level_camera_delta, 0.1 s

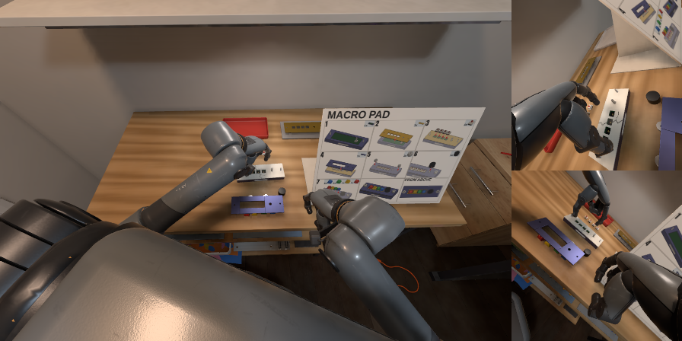R 161 522 194, 1 100 -9, -16 9 98, 9, tips 17 28 108, 26 64 109, 6 44 75, -13 41 66. L 0 532 385, 1 100 2, -66 2 -76, 48, tips 17 -2 123, 27 -88 123, 6 -44 75, -13 -40 66. Head 22 56. Camera 596, 0 83 56, 100 0 0

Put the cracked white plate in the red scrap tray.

R500500500500500500499t500500500i500500500m500500500r500500500 L498501500500516500493t500494493i500505493m500500500r500500500
